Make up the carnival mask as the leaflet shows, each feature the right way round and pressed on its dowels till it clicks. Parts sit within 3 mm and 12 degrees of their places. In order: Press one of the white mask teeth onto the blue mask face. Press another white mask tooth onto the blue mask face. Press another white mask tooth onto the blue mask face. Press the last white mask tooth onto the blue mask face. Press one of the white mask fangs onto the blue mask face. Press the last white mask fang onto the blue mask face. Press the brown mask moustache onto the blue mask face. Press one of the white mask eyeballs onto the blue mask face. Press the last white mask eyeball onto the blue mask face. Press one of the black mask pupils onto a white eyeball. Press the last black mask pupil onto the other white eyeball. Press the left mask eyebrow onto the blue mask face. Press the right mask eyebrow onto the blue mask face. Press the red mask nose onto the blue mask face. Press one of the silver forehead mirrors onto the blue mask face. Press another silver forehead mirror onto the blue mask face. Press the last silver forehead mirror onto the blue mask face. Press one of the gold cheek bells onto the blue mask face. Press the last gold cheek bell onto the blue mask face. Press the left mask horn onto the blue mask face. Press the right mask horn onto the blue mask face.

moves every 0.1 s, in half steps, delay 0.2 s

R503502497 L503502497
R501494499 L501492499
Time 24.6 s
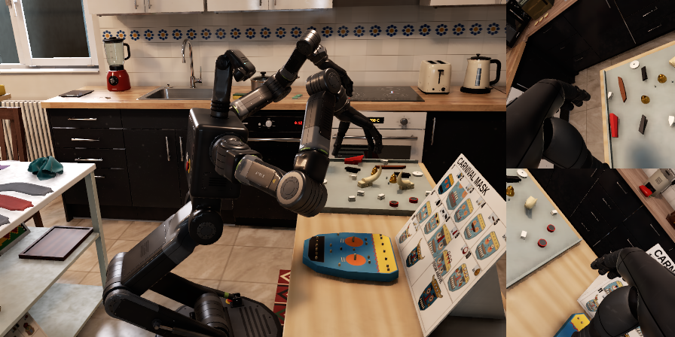C520 R568598557500600500598500521096t515488623i521606624m504606625r487607622l472604602e527609502 L574582677500600500402500479096t515512623i521394624m504394625r487393622l472396602e523583725

R500478497e503476506 L500474497e487480507
R500462497501500499500e496456504 L499456499501500499500e482462504
R500452497e487442501 L500448497e482454501
R503462497500500500500e490448501 L503462497500500500500e484466504
R507478499e499464504 L511480497
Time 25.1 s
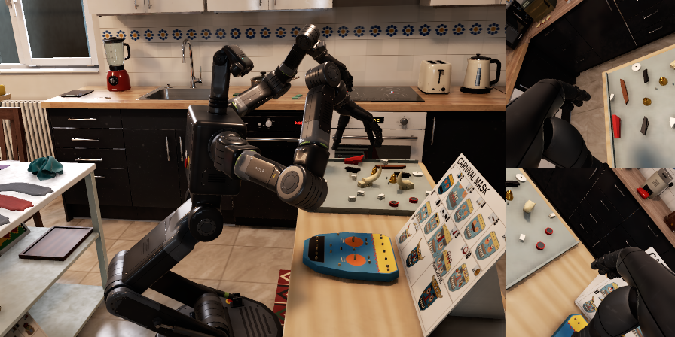C520 R567591557501600500598499521096t515488623i521606624m504606625r487607622l472604602e526603502 L573574677501600501402501479096t515512623i521394624m504394625r487393622l472396602e521576723

R511496500500500503500e504484504 L513498499500500503500
R508506500
hold
L501498499
hold
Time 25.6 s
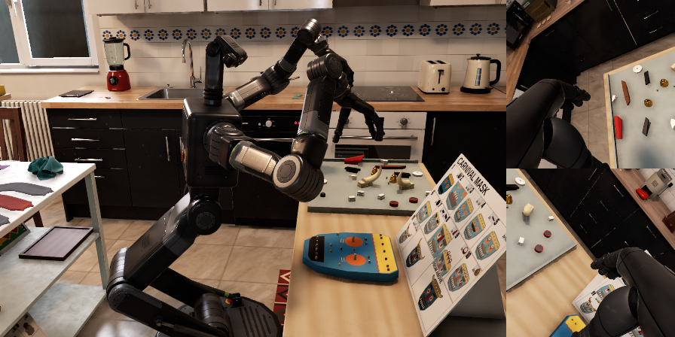C520 R568589558500600500598500521096t515488623i521606624m504606625r487607622l472604602e525599503 L574572677500600500402500479096t515512623i521394624m504394625r487393622l472396602e521574722

hold
Li499500500m500505500r500501500
Li497500500m500529496r500518501l500505503
Li496500500m501553477r501547490l503533506
Li495500500m502552460r502562461l507560489
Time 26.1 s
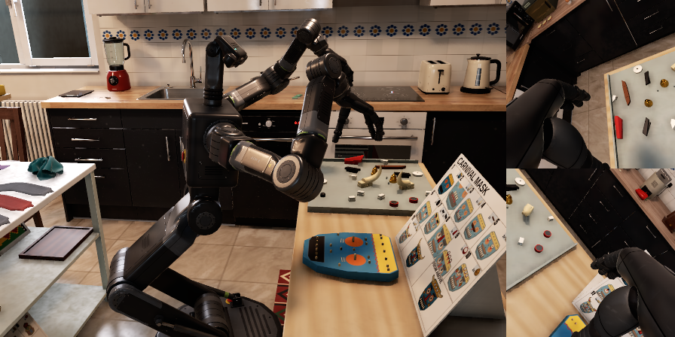C520 R568589557500600500598500521096t515488623i521606624m504606625r487607622l472604602e525599502 L574572677500600500402500479096t515512623i520394624m504404625r487398622l472397603e521574722

Lm502530456r502543450l507557460
Lm501510472r501517458l502529455
Lm500501489l500504471
Lm500501497r501501493l500498489
hold
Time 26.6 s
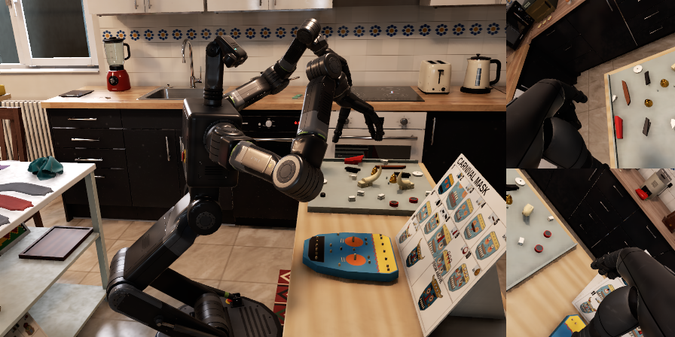C520 R568589557500600500598500521096t515488623i521606624m504606625r487607622l472604602e525599502 L574572677500600500402500479072t515512623i515395624m506456576r489459568l478461564e521574722

hold
Ll501500499 B500499495
B500498485
B500496473
B499495462
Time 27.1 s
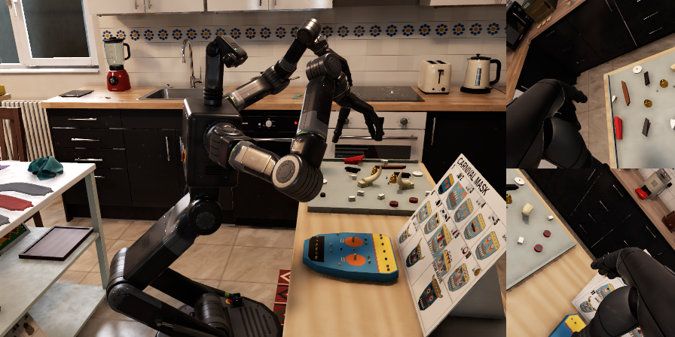C520 R567589556500600500598500519096t515488623i521606624m504606625r487607622l472604602e523599501 L575572675500600500402500481072t515512623i515395624m506457575r491460566l479461560e523574721

B499493451
B499492442
B499491434
B498490426
B498489422
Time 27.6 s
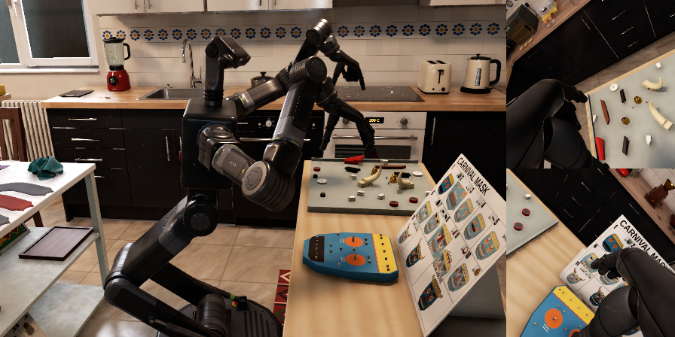C520 R551589530500600500600500498096t515488623i521606624m504606625r487607622l472604602e500599487 L583572645500600500400500501072t515512623i515395624m506457575r491460566l479461560e540574704

B499489419
B500489419
B500488417
B500488417
B500490422
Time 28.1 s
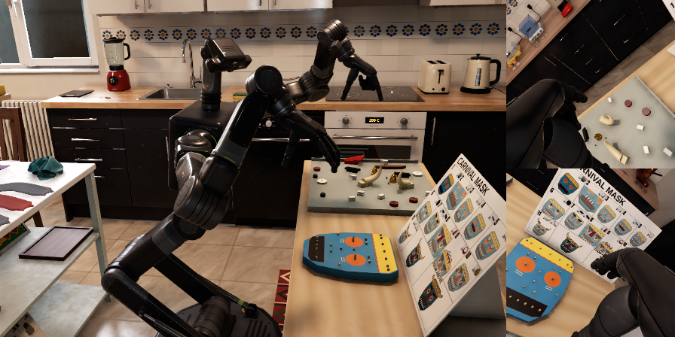C520 R522590501500600501596500472096t515488623i521606624m504606625r487607622l472604602e462599475 L583572604501600501404500527072t515512623i515395624m506457575r491460566l479461560e559574673

B499491430
B498491436
B497492446
B498493455
B498495465
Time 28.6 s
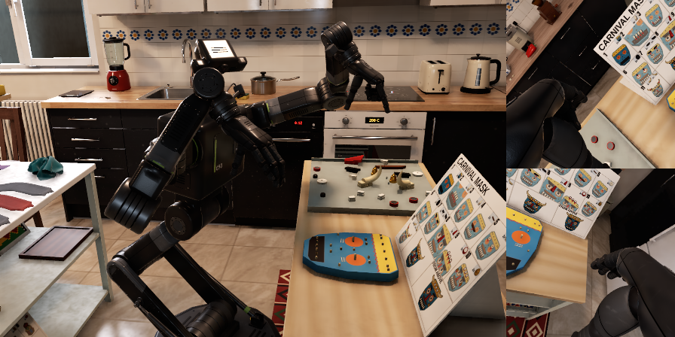C520 R493589485500600500587500450096t515488623i521606624m504606625r487607622l472604602e429598473 L577572570500600500413500550072t515512623i515395624m506457575r491460566l479461560e569575643

B499497477
B499498489
hold
hold
hold
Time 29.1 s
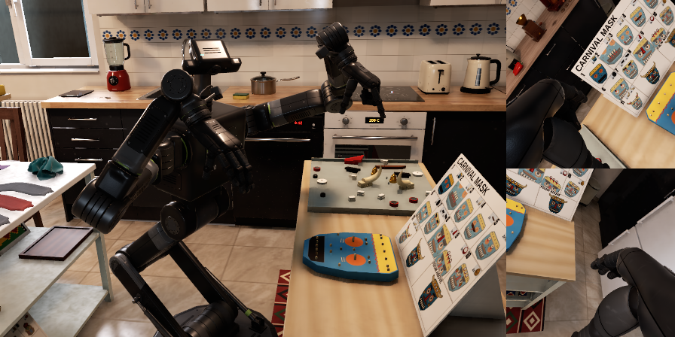C520 R482589482500600500583500444096t515488623i521606624m504606625r487607622l472604602e417598474 L573572560500600500417500556072t515512623i515395624m506457575r491460566l479461560e570575634

hold
hold
hold
R504500501
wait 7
L510512521500498500500t500498501i500506502e500492514
L517526543t500493502i500513502e505496548
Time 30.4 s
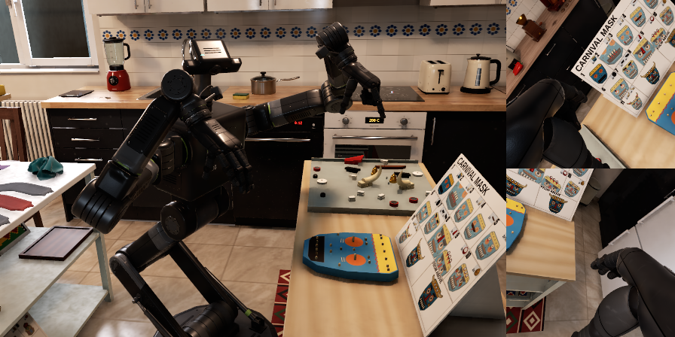C520 R482589482500600500583500444096t515488623i521606624m504606625r487607622l472604602e417598474 L572572560500600500417500556072t515512623i515395624m506457575r491460566l479461560e570575633

L526542572500496500500t500488501i500516501e506494589
L532556589499494501500t500487501i500512500e502496613
L536570605499494501500i500509500e492498637
L536584611500494503500i500511500e483512640
L536596611501494501500i500511500e478530634
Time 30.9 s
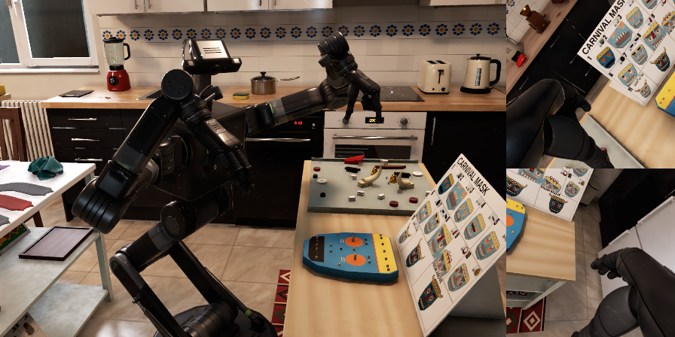C520 R482589482500600500583500444096t515488623i521606624m504606625r487607622l472604602e417598474 L578584579501600500415501553046t515496627i515415626m506457575r491460566l479461560e571576657

L534602606500494503500t500498498i500511500
L534608598500494500500t500493499i500511500
L532614592500494500500t500490500i500506500
L528618582500494500500t500489500i500504500
L523622575t500489500
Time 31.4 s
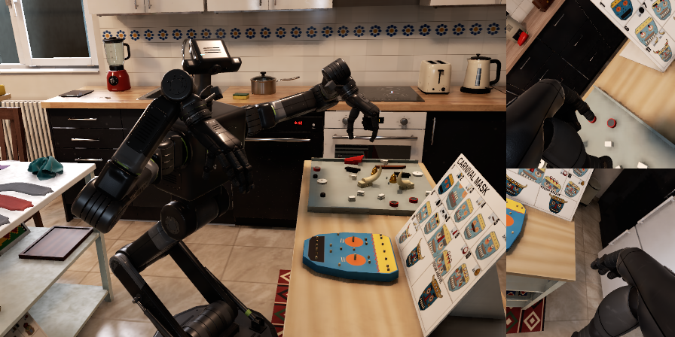C520 R482589482500600500583500444096t515488623i521606624m504606625r487607622l472604602e417598474 L585608603501600500412501548030t515488625i515430626m506457575r491460566l479461560e564589687

L522618562501496501500t500489500
L518614552t500498500i500505499
L517604540t500490498i501513497m500500497r500499498l500500498
L511594531499498501500t500496500i499500500m500500499r499500500l500500499
L510578521t500494499i500502499r499500500
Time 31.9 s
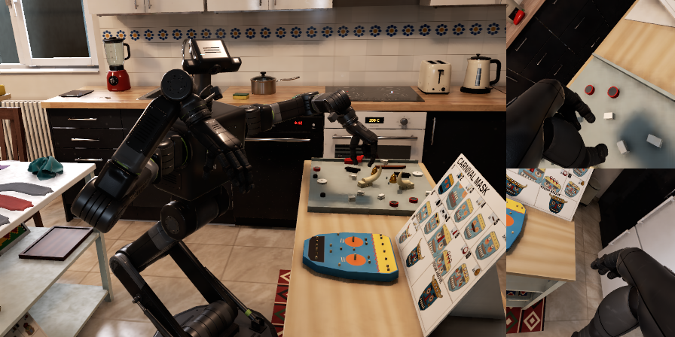C520 R482589482500600500583500444096t515488623i521606624m504606625r487607622l472604602e417598474 L589633615500600501411500546016t515478624i516436625m506457574r491460566l479461559e553598704

L507562516t499501501i499493501m500500502r500500501l500500501
L507544510t500501500m500500501
L506532506
hold
hold
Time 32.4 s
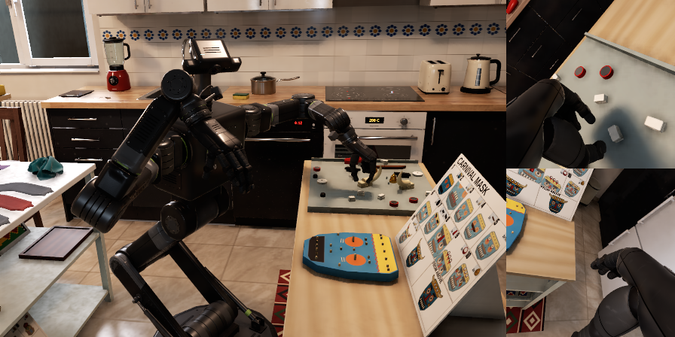C520 R482589482500600500583500444096t515488623i521606624m504606625r487607622l472604602e417598474 L590646619499600500411500546015t515474624i515432625m506457574r490460566l479461560e549600707

hold
hold
hold
L504504501
L507504501
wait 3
L499516493
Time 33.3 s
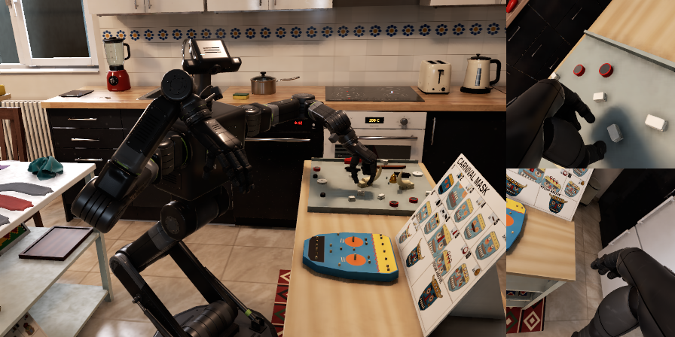C520 R482589482500600500583500444096t515488623i521606624m504606625r487607622l472604602e417598474 L591647619500600500411500545015t515475624i515432625m506457574r490460566l479461560e549600707

L493530487
L492538483500500500500
L496536487
L499530493
L501522499
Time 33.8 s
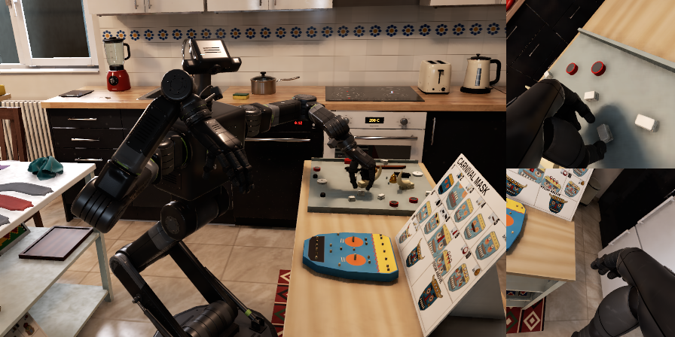C520 R482589482500600500583500444096t515488623i521606624m504606625r487607622l472604602e417598474 L589653616500600500411500545015t515475624i515432625m506457574r490460566l479461560e551601705

hold
hold
hold
L503504500500502500500t500498500i500502500
Lt500495500i500504500
L504504501i500504500
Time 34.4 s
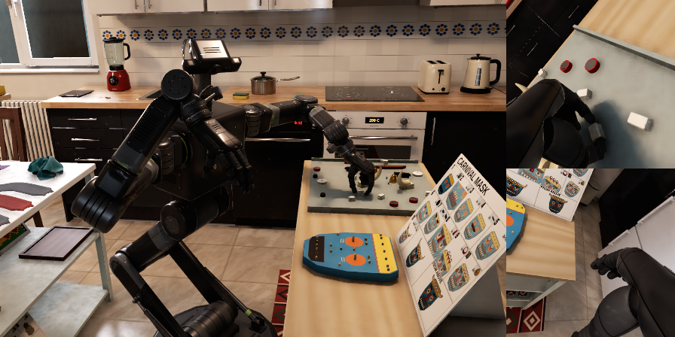C520 R482589482500600500583500444096t515488623i521606624m504606625r487607622l472604602e417598474 L589655616500600500411500546015t515474624i515432625m506457574r490460566l479461560e551602705

Li500504500
Lt500497500i501505500
Lt500498499i500503499
L503498500t500494498i501506498m500500497r500500497l500500498
L503492500t501492498i501507498l501500497
L503472500i501507498m500500497r500500497
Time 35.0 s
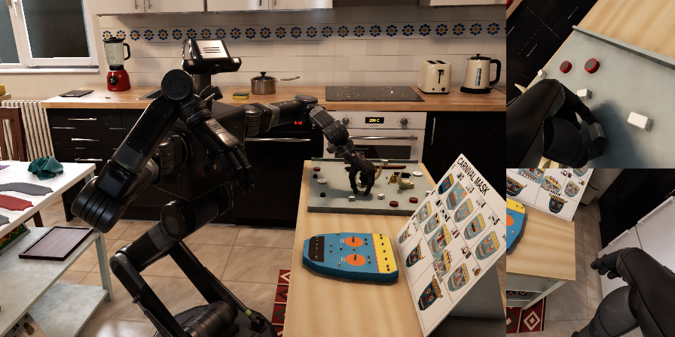C520 R482589482500600500583500444096t515488623i521606624m504606625r487607622l472604602e417598474 L589655616500600500411500546009t515471624i515437625m506457574r490460566l479461560e551602705

L503458500m500500497r500500497l501499497
L501466501m500500497r500500497
L501486501500500500500m500500497r500500497l500500498
L504500501t500492498i501507498m500500497r500500497l500500498
hold
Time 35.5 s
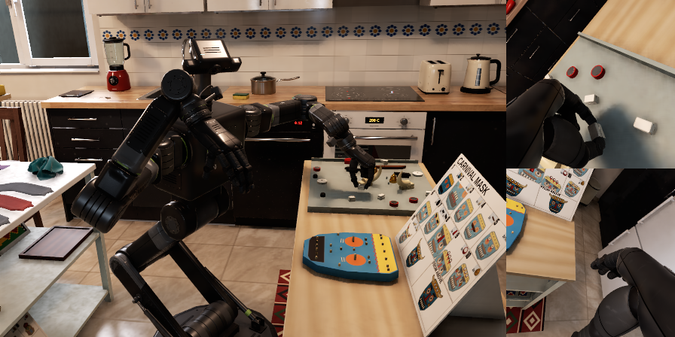C520 R482589482500600500583500444096t515488623i521606624m504606625r487607622l472604602e417598474 L588648616500600500411500546008t516470624i515437625m506456569r490460561l479460555e551600705

Lm500500497r500499497l500499498
hold
L501502499m500500497l500499498
L493498484500498500500t501492498m500499498r499499499
L483492463500496500500
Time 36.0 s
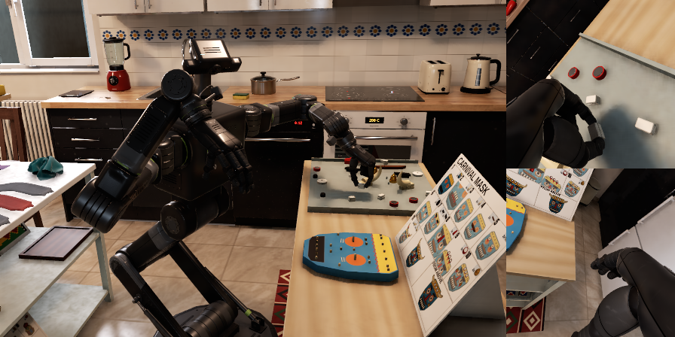C520 R482589482500600500583500444096t515488623i521606624m504606625r487607622l472604602e417598474 L589648616500600500411500546008t515470624i515437625m507456565r491459557l479459552e551601705

L468486436500494500500e550500442
L457486416500492500500m500499499r500498499
L447486401500488500500
L442488389500486500500
L440490385500486500500e573500346
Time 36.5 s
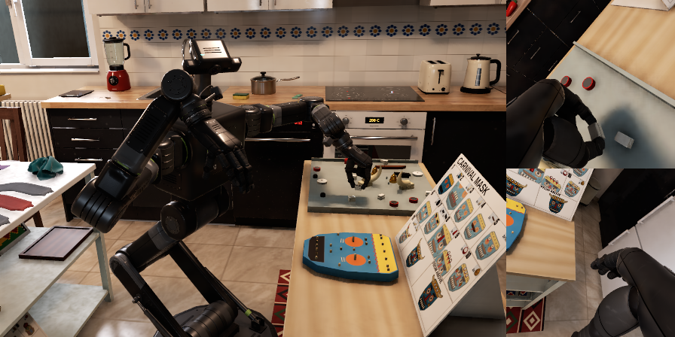C520 R482589482500600500583500444096t515488623i521606624m504606625r487607622l472604602e417598474 L580645601501600500409501541009t515470624i515437625m507455563r490457556l478459551e562602691

L440494385500488500500e558496331
L439496386501488501500e543494326
L436496383501488501500e527492319
L436500383500488500500e510464322
L436502383500488500500e493440325
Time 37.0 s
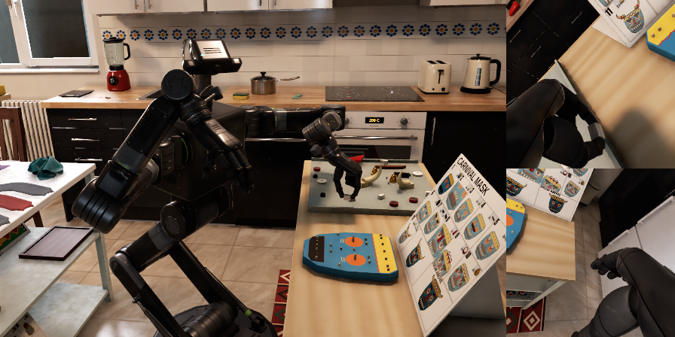C520 R482589482500600500583500444096t515488623i521606624m504606625r487607622l472604602e417598474 L566643576501600500405500532009t515470624i515437625m507455562r490457556l478459551e574602655

L439502386500486500500e475426331
L442504389499486501500e459428341
L444508395499488501500e449452354
L450510403499490501500e446480371
L454512413500490500500e444502384
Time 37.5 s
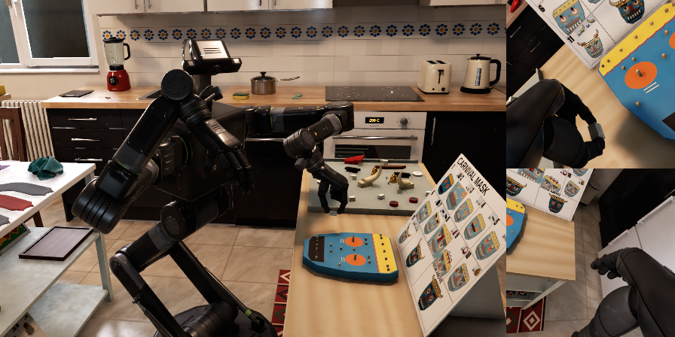C520 R482589481500600500583500444096t515488623i521606624m504606625r487607622l472604602e417598474 L551643549501600500402501521009t515470624i515437625m507455562r490457556l478459551e569588620

L461512426500492500500e447506403
L467514440499494501500e451510419
L476514453499496501500e460506439
L486514469497496500500
L492510480
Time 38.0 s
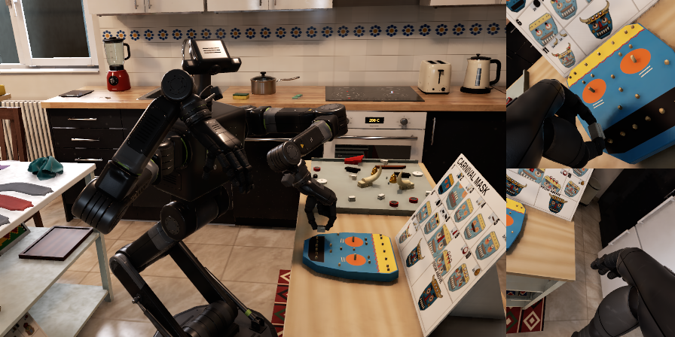C520 R482589482500600500583500444096t515488623i521606624m504606625r487607622l472604602e418598474 L540646531500600501401500514009t515470624i515437625m507455562r490457556l478459551e559590601

L497508491
L500504497500500500500
L503502500
hold
hold
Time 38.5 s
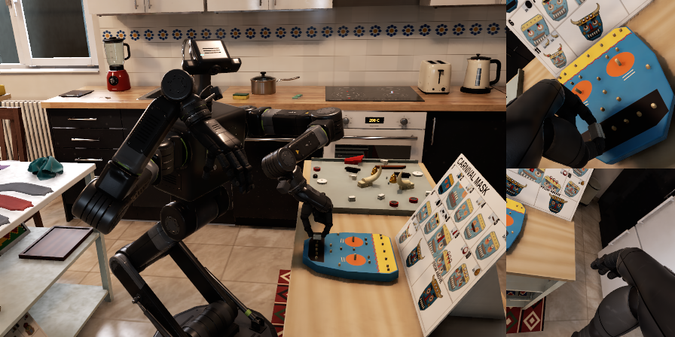C520 R482589482500600500583500444096t515488623i521606624m504606625r487607622l472604602e418598474 L538647527501600500401501513009t515470624i515437625m507455562r490457556l478459551e557591598

L504502499508500500500
L503504497516500499500
L501506496517500497500
L503506497514500497500
L503508500
L504510501506500500500
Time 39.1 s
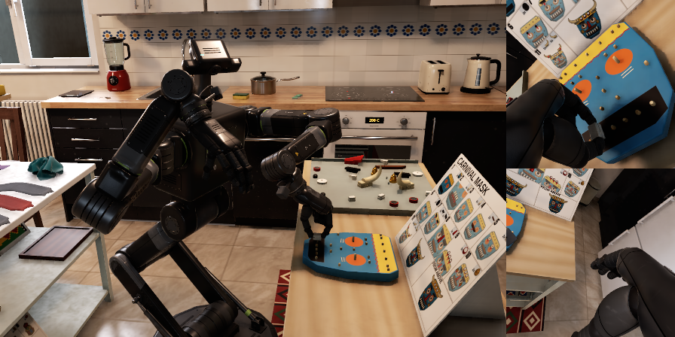C520 R482589481500600500583500444096t515488623i521606624m504606625r487607622l472604602e417598474 L539648526502599511401501513009t515470624i515437625m507455562r490457556l478459551e554591594

L503512500
L503510500
L503508500
Lt502492498
hold
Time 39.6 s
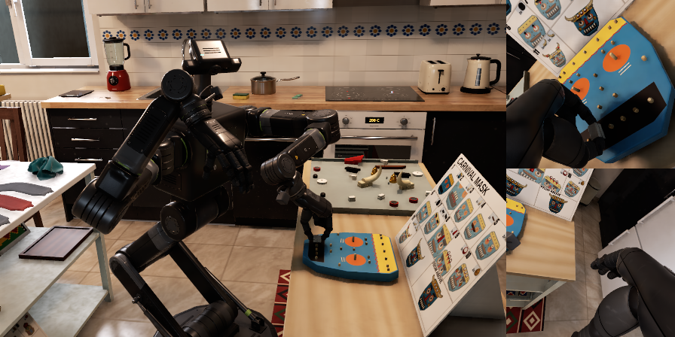C520 R482589482500600500583500444096t515488623i521606624m504606625r487607622l472604602e418598474 L538650527502599512401501513009t515470624i515437625m507455562r490457556l478459551e554592593

hold
L503510500t501488497i501511497m500500501
L503518500t502486496i502513496
Lt501486496
Li502514496
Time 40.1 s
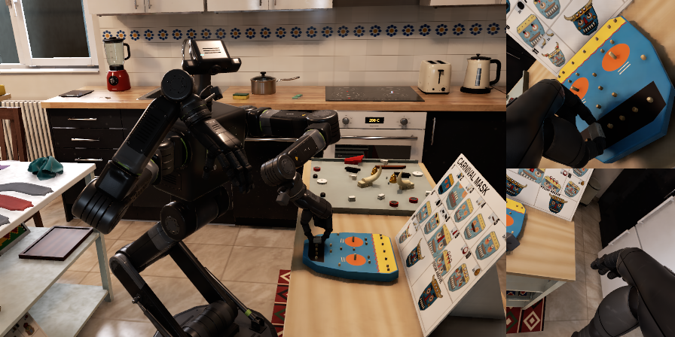C520 R482589482500600500583500444096t515488623i521606624m504606625r487607622l472604602e418598474 L539651527502599512401501513008t516469624i515437625m507455563r490457556l478459551e554592593

L503500500t502486496
L503492500
L503492500
L503494500
hold
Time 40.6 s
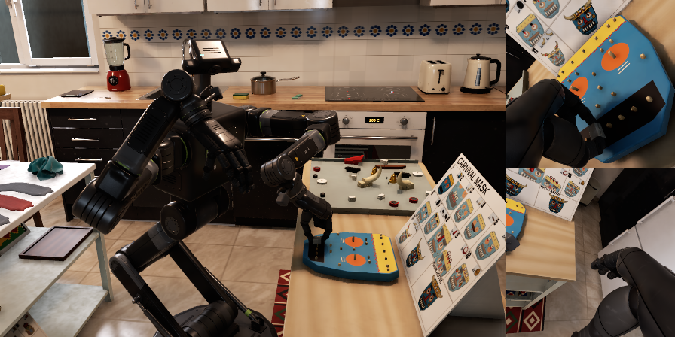C520 R482589481500600500583500444096t515488623i521606624m504606625r487607622l472604602e418598474 L538650527502599512401500513008t516469624i515438625m507455563r490457556l478459551e554592593

hold
hold
L504500501t500493498i501507498
L504502501t500501500i500501500
Li500499500
L503500500t500501500i500498500
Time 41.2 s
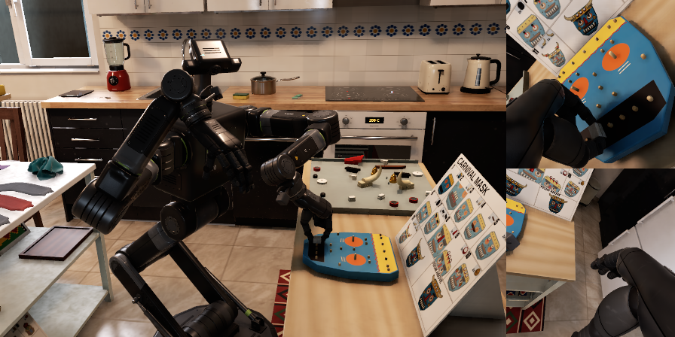C520 R482589482500600500583500444096t515488623i521606624m504606625r487607622l472604602e418598474 L539650527502599512401501513010t516471624i515437625m507455563r490457556l478459551e554592593

L503498500t500501500i500498500
L503492500t500502500i500497500
L503476500t500503500i500497500
L506462506t500502500m500500501r500501501l500500501
L520462534497496500500m500501505r500502504l500501503e510464518
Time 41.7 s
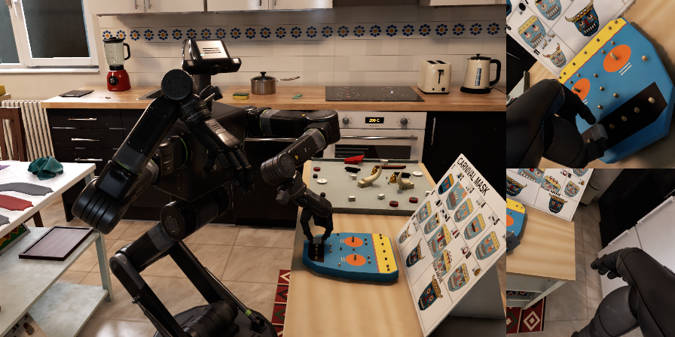C520 R482589482500600500583500444096t515488623i521606624m504606625r487607622l472604602e418598474 L539648526502599512401501513014t516473624i515433625m507455563r490457556l478459551e554591594

L536474568497492500500t499500500i500499500m500500506r500501503e525448543
L554484604496488501500m500501504r500501506l501502505e538430572
L561490622496486501500m500500502r500501505l500500503e544438594
L565492632496486501500m500500502r500500504l500500503e542444605
L565496635496486501500r500500502l500500502e536456611
